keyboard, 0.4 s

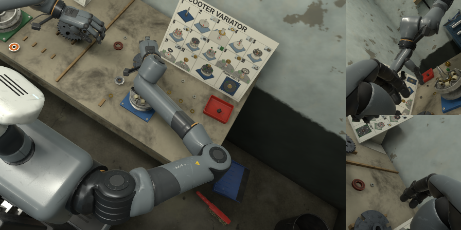R 59 968 643, 7 97 25, -13 -24 96, 79, tips 17 -1 124, 28 94 125, 6 95 125, -13 40 66. L -135 920 667, 52 84 -13, -82 54 21, 31, tips 17 -23 123, 26 -70 124, 6 -71 125, -15 -71 121. Base. Camera 1106, 16 91 38, 99 -17 0

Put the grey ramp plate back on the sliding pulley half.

R> a2 f11 w19 k1 e14 j3 x1 L> x1
